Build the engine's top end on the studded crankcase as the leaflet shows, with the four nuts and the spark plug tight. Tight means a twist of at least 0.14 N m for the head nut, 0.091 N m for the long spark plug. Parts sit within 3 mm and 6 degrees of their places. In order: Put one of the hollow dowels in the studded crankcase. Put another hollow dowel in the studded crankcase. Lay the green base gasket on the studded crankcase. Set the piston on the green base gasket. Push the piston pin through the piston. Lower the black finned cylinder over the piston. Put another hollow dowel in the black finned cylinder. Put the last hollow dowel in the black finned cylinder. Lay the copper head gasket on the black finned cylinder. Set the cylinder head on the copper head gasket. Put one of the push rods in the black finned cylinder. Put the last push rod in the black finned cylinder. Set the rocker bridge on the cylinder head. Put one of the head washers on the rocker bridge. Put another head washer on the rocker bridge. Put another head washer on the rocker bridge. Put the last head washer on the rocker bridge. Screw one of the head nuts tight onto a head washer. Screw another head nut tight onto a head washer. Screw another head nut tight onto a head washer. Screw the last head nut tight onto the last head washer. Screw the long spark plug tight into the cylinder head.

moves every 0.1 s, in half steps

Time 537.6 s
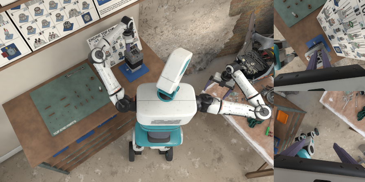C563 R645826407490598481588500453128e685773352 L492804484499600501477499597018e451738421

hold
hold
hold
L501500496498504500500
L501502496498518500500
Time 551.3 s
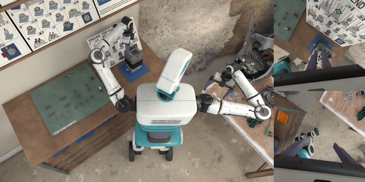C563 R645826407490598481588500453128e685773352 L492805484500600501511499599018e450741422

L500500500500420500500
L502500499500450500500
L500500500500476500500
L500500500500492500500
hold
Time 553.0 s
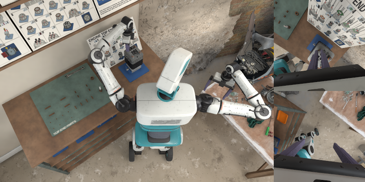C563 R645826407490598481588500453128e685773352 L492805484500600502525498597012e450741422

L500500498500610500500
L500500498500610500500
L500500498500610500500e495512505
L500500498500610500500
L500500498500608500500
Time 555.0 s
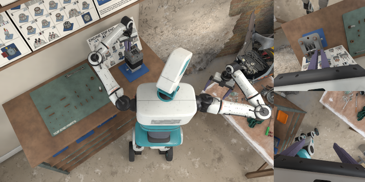C563 R645826407490598481588500453128e685773352 L493805485499600500406499467012e446756428

L501500496500604500500
L501500496500580500500
L501500496498552501515
L501500496498526501506
hold
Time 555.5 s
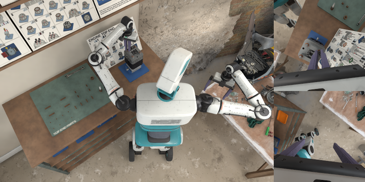C563 R645826407490598481588500453128e685772352 L493805485499600500404499529012e446758428

hold
hold
hold
hold
hold
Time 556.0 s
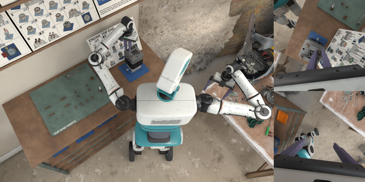C563 R645826407490598481588500453128e685772352 L493805484499600500404499530018e446758428

L500500500500482500500
L500500500500462500500
L500500500500432500500
L500500500500406498500e498488493
L502500500500394498500
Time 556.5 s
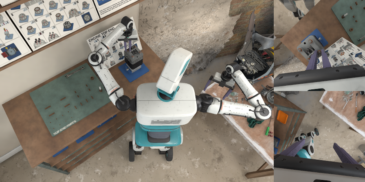C563 R645826407490598481588500453128e685773352 L493805484499600499402499482018e446756428

L500500500500390500500
L500500500500390500500
L500500500500392500500
L500500500500392500500e501486494
L500500500500390500500
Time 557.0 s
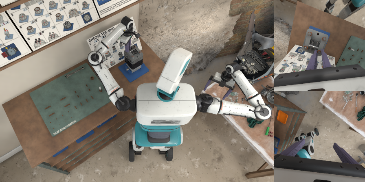C563 R645826407490598481588500453128e685773352 L493805485500600499465499406018e447754427

L500500500500390498500
L500500500500392498500
L498500500500392500500e501486494
L500500500500390500500
L502500500500390500500
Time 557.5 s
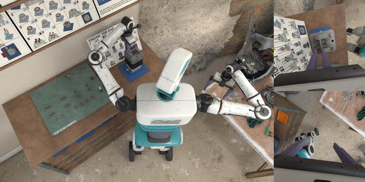C563 R645826407490598481588500453128e685773352 L492805485501600500562499422018e447750426

L500500500500392500500
L500500500500392498500e502484492
L500500500500390498500
L500498500500390500500
L500498502500392500500
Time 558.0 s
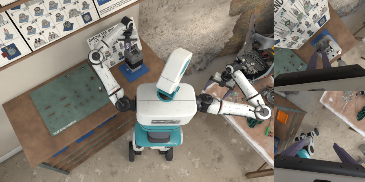C563 R645826407490598481588500453128e685773352 L492805484501600501599499513018e448747424

L500500500500392500500e506482493
L500500500500390500500
L500500500500390500500
L500500500500392500500
L500500500500392500500
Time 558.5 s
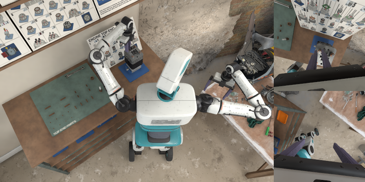C563 R645826407490598481588500453128e685773352 L492805484500600502540499592018e449743423

L500500500500396500500e510480492
L500500500500420500500
L500498500500448500500
L500500500500474498500
L500500500
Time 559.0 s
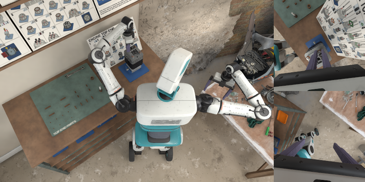C563 R645826407490598481588500453128e685773352 L493805484500600502477498597018e451740421

hold
L500500500498502500482
hold
hold
L501500496500500502500
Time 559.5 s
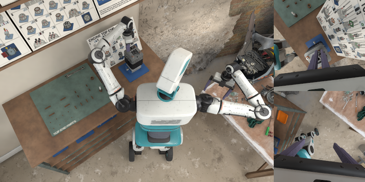C563 R645826407490598481588500453128e685773352 L492805484500600501477499597012e451740421

L501500496500502502500
L500500498500516500500
L500500498500536500500
L500500498500568500500
L500500498500596500500
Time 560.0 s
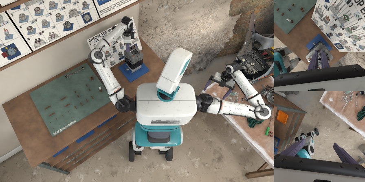C563 R645826407490598481588500453128e685773352 L492805484500600502505498600012e450741422

L500500498500606500500
L500500498500608500500e495512505
L500500498500608500500
L500500498500608500500
L500500498500608500500
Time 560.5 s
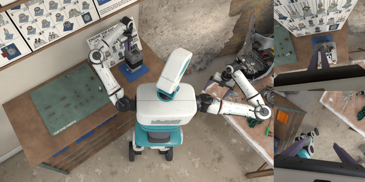C563 R645826407490598481588500453128e685773352 L492805484501600501588498548012e448745424

L500500498500608500500
L500500498500608500500
L500500498500608500500e499508504
L500500498500608500500
L502500499500608502500
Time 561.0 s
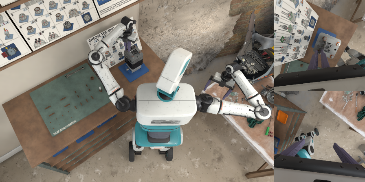C563 R645826407490598481588500453128e685773352 L492805485502600500587499451012e447749425

L503500497500610500500
L503500497500610500500
L503498497500608500500e499506504
L503498497498608500500
L503498497498608500500
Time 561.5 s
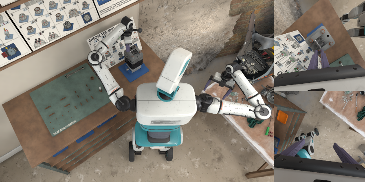C563 R645826407490598481588500453128e685773352 L492805485500600500503500400012e447752426

L503498497498608500500
L503498497500610500500
L503498497500610500500
L503498497500608500500e501502502
L501498496498604500500
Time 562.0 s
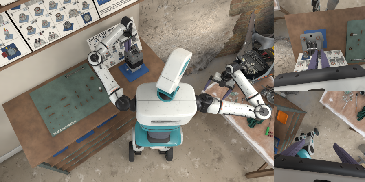C563 R645826407490598481588500453128e685773352 L493805485500600500416500445012e446755427

L501498496498580501500
L501500496500550502515
L501500496500524500506
hold
hold
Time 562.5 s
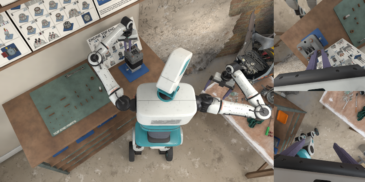C563 R645826407490598481588500453128e685773352 L493805484499600500401499485027e446757428

hold
L500500500500500500500
hold
hold
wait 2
L500500500500484500500
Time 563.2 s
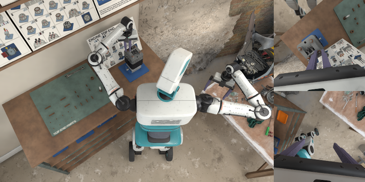C563 R645826407490598481588500453128e685773352 L493805484499600500401499485018e446757428

L500500500500464500500
L500500500500438500500
L500500500498416500500
L502500500498406500500
L502500500500404500500e501486494
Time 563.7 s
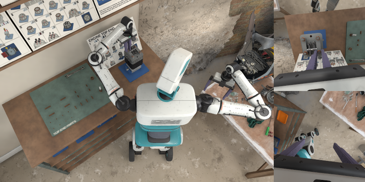C563 R645826407490598481588500453128e685773352 L493805485500600499428499431018e447756428

L500500500500406500500
L498500500500406500500
L500500500500404500500
L500500500500404500500
L500500500500404500500e500488494
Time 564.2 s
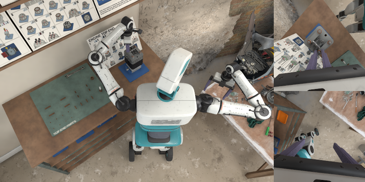C563 R645826407490598481588500453128e685773352 L492805485501600499510499400018e447753427

L498500500500408500500
L500498500500430500500
L501500502500452500500
L501500502500476500500
L500500500
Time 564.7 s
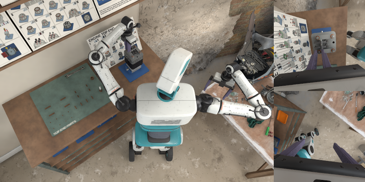C563 R645826407490598481588500453128e685773352 L492805485501600499562499422018e447751426

hold
L500500500502500500482
L500500500
hold
hold
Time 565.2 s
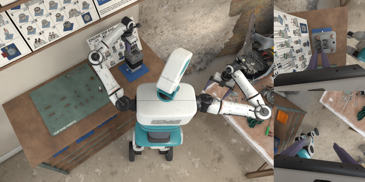C563 R645826407490598481588500453128e685773352 L492805485501600500562500422012e447751426

hold
hold
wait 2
L500500498499516498500
L500498498498532500500
L501498496498538500500
